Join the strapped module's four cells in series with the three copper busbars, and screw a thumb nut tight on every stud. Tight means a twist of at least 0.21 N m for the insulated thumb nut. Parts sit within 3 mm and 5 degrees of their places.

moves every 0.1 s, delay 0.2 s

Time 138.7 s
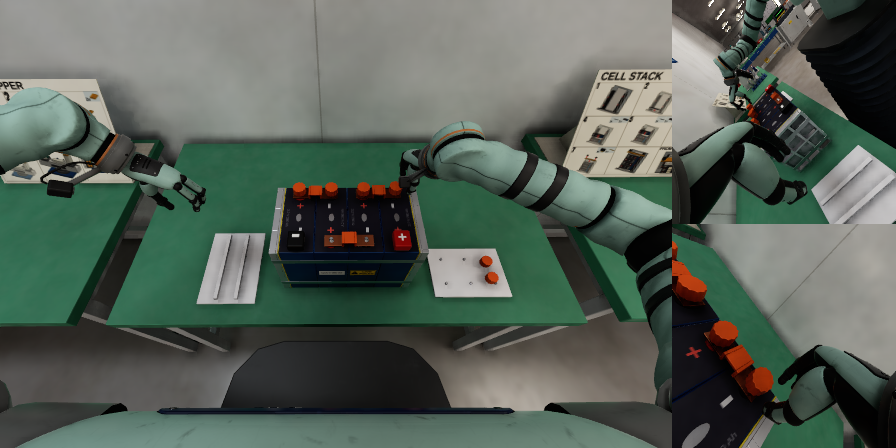C557 R535617354499600499483500599016t513518604i513558605m506536563e603576290 L424605330500600500400500498038t513486604i518435605m503435605e368545270 E500554

R472497475t513507501
R494498471t516514501
R522500478t504505500e524495484
R540501490t500501500i500497500
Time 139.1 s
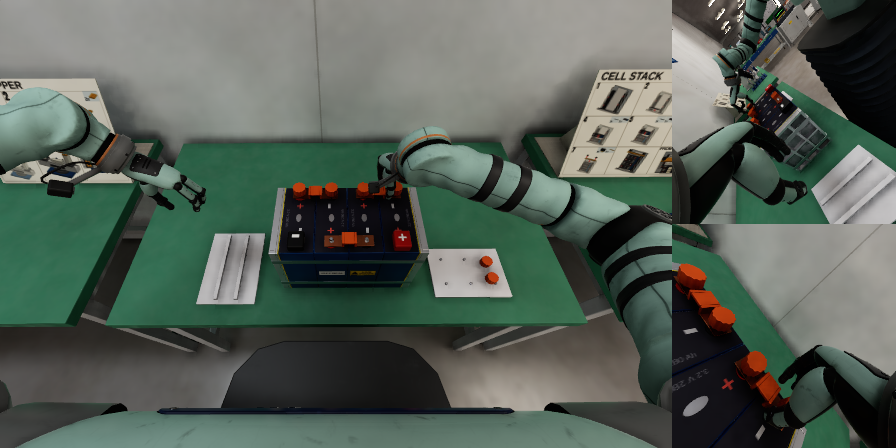C557 R525617348500600500483500599020t511516604i513560605m506536563e596579294 L424605330500600500400500498038t513486604i518435605m503435605e369545269 E500554

R540500507t498499500i500491500
R530498522i499485499
R504496526i499489499
R478497523i500498500
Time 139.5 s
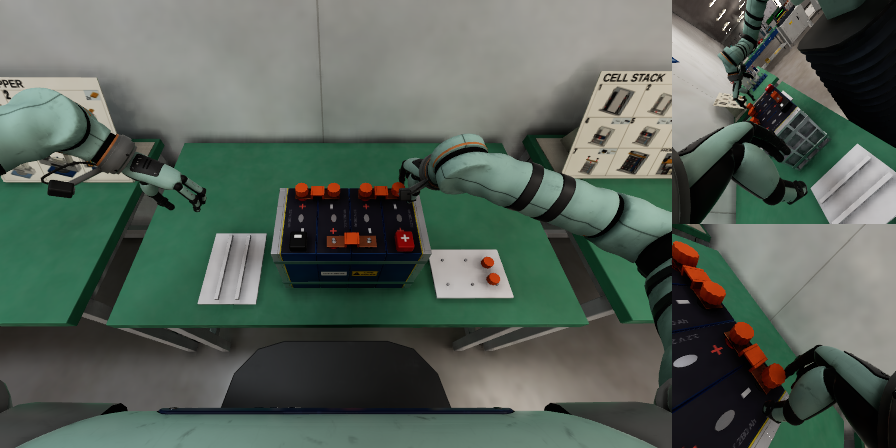C557 R538617348500600500483500599019t513519604i513564606m506536563e607576287 L425606330500600500400500498038t513486604i518435605m503435605e369545269 E500554

R462498507
R459498489i500502500
R472497474t512504501
R492496469t519514502
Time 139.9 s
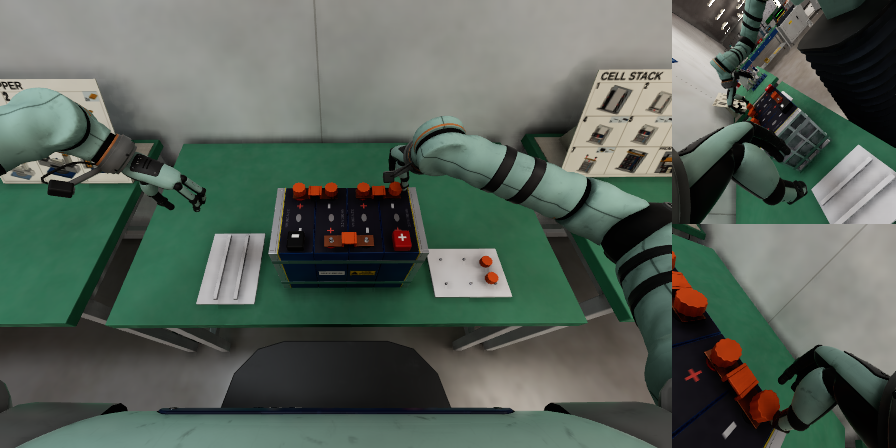C557 R529617354501600499483501599024t496511602i513559605m506536563e598576294 L424605330500600500400500498038t513486604i518435605m503435605e368545269 E500554

R518498478t507506500
R535499492t502501500
R536500509t500499500
R532502523
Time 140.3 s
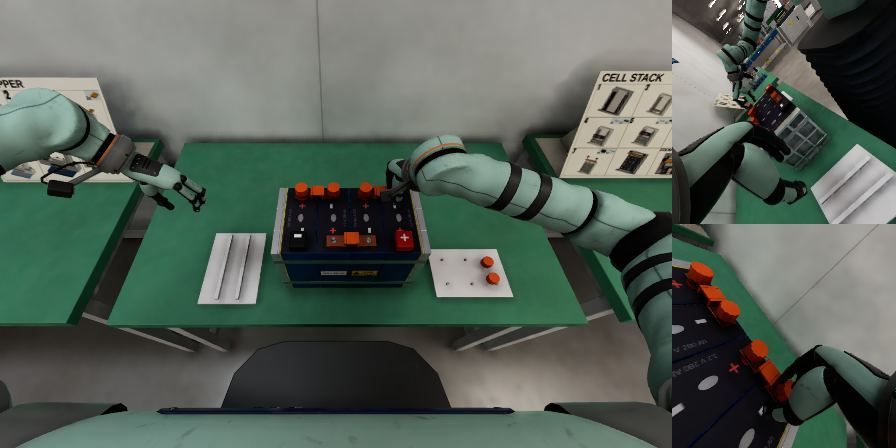C557 R530616344499600500483500598018t513519604i515563606m506536563e602578291 L424606330501600500400501498038t513486604i518435605m503435605e370545269 E500554

R507501524i497489499
R481500519i499497500
R463499503
R459498486i501501500
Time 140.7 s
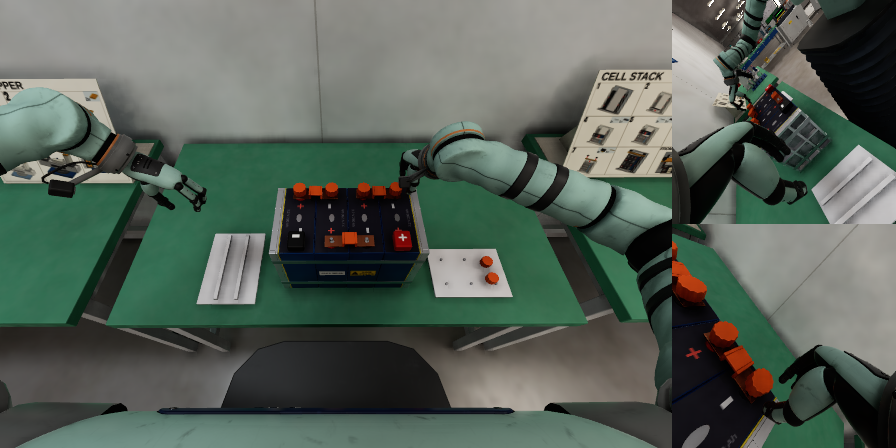C557 R535617353499600499483500599017t513518604i512560605m506536563e603576290 L424605330500600500400500498038t513486604i518435605m503435605e368545270 E500554

R472498474t512506501
R495498471t511510500
R521498480t503503500
R538498493t500501500i500494500
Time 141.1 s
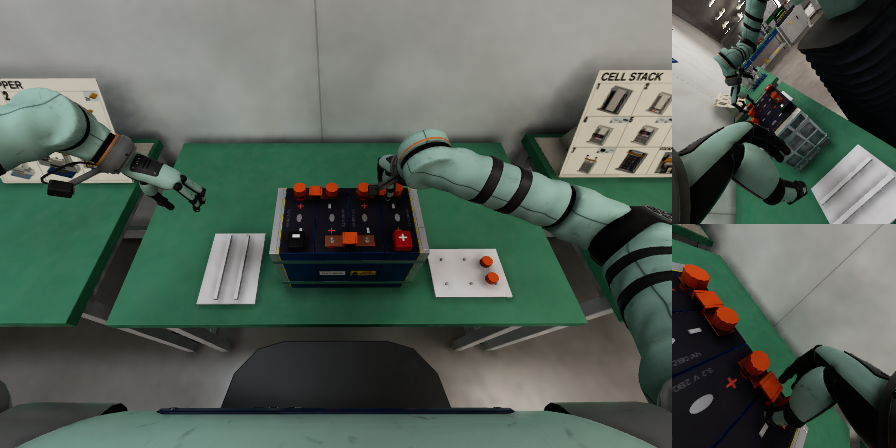C557 R525617347500600500483500599020t512517605i513562605m506536563e597579294 L424606330500600500400500498038t513486604i518435605m503435605e369545269 E500554

R536498509t498499500i500488499
R528498521i498485499
R515498515i500486498
Ri500498500
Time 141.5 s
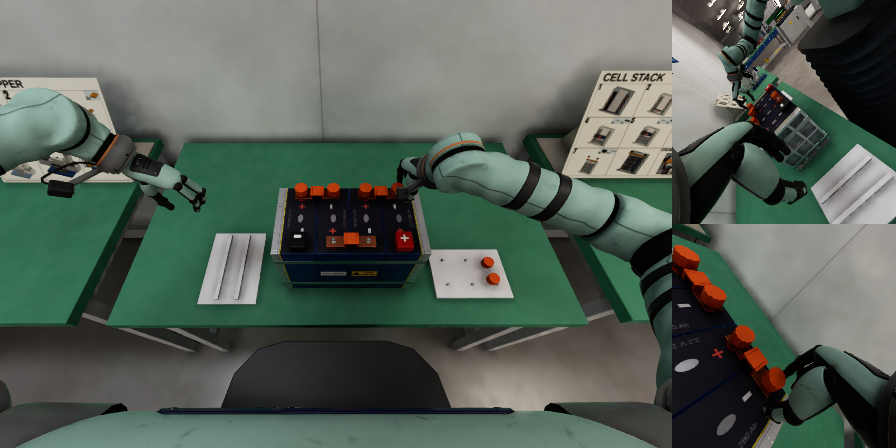C557 R537617348500600500483500599019t513518604i513564606m506536563e606577288 L424605330500600500400500498038t513486604i518435605m503435605e369545269 E500554

Ri500502500
Ri500504501
hold
hold
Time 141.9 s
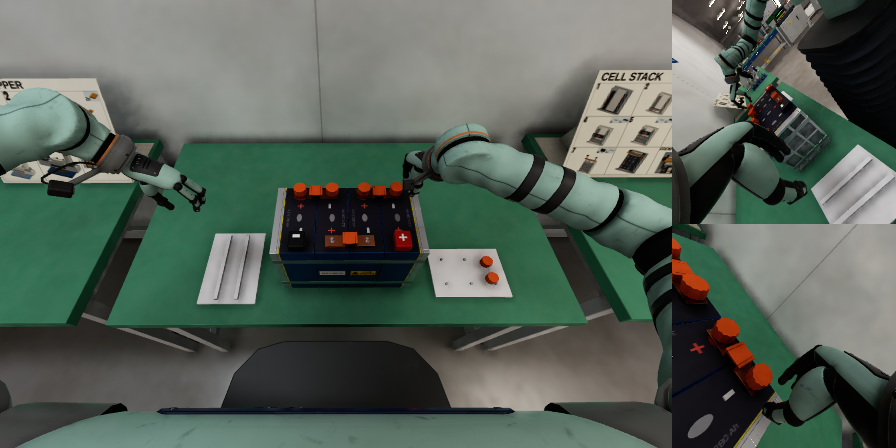C557 R539617351500600500483500599017t513518604i513559605m506536563e606575288 L424606330500600500400500498038t513486604i518435605m503435605e369545269 E500554

R489498510
R476497518
R467497506
R464497488t504504500e479503514
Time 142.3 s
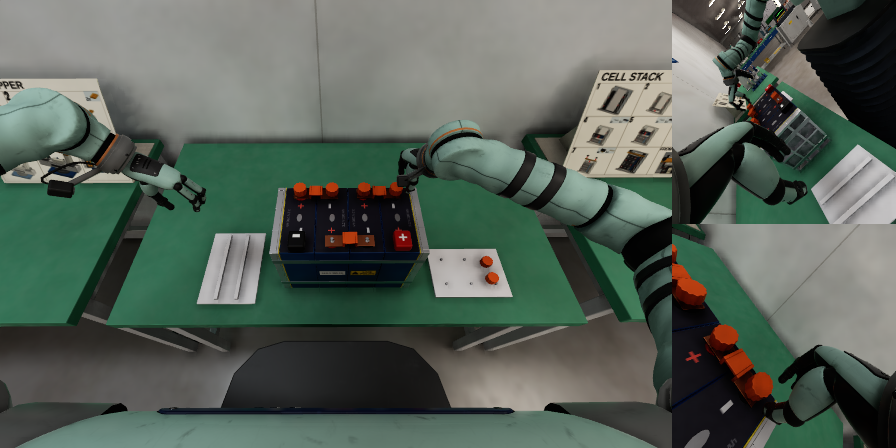C557 R535617354500600500483500599018t512517604i513561606m506536563e603576290 L424605330500600500400500498038t513486604i518435605m503435605e368545270 E500554

R474497474t514509501
R493497469t517515501
R519499478t506506500
R538500493t501500500
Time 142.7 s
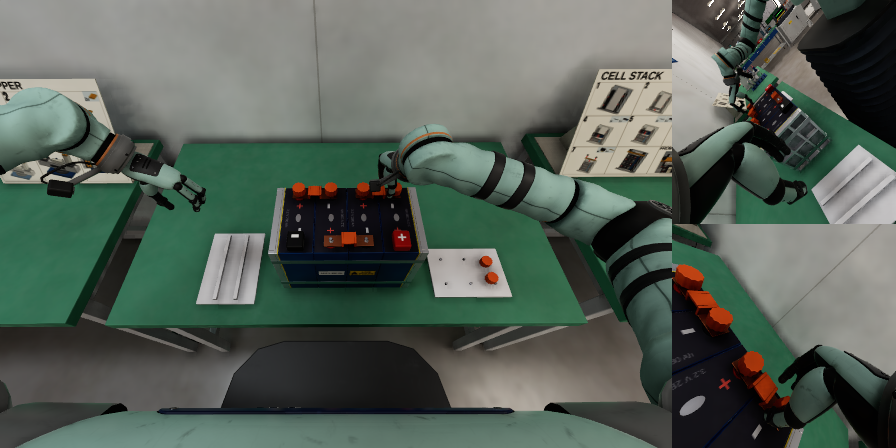C557 R525616348500600500483500599019t511516604i513561606m506536563e596577295 L424605330500600500400500498038t513486604i518435605m503435605e368545269 E500554

R539500511t498498500
R533501525i496492499
R506500525i498490499
R478498520i499497499
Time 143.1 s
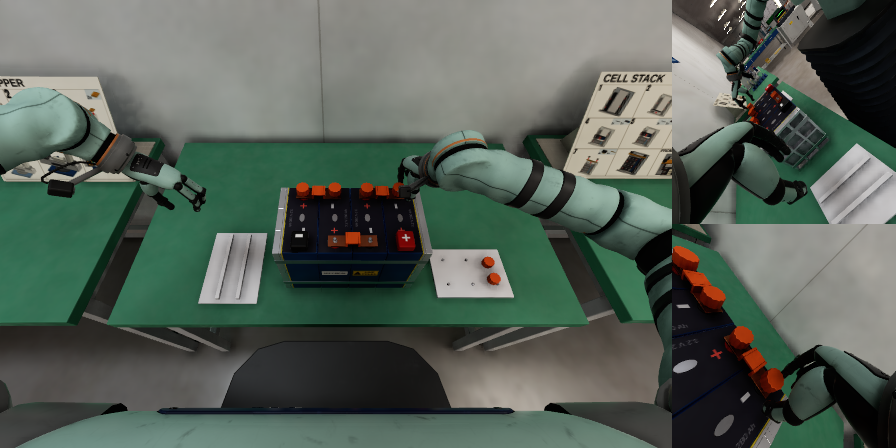C557 R538616348500600500483500598019t514518604i514565606m506536563e607575288 L425606330501600500400501498038t513486604i518435605m503435605e370545269 E500554

R464498504i500499500
R463498487i500501500
R474498473t512505501
R491498469t517512502
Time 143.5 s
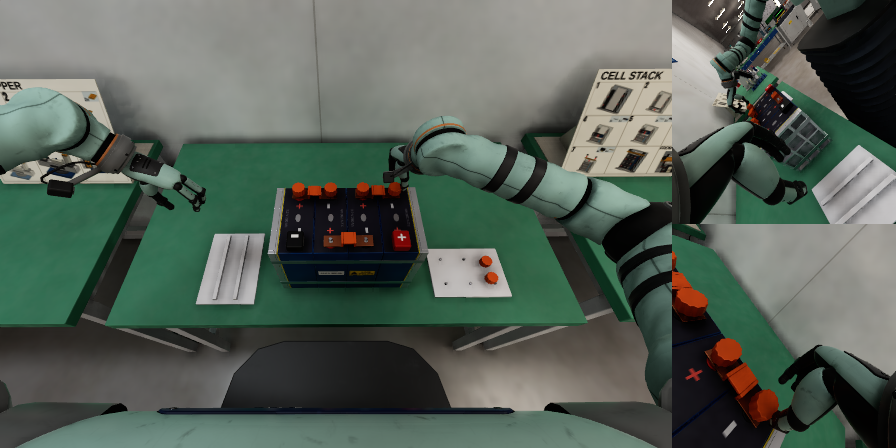C557 R529617354500600499483501599024t498511603i513560605m506536563e598576294 L424605330500600500400500498038t513486604i518435605m503435605e368545269 E500554

R517499479t506505500
R535500493t501501500
R536500509i501490499
R529500522i499486499
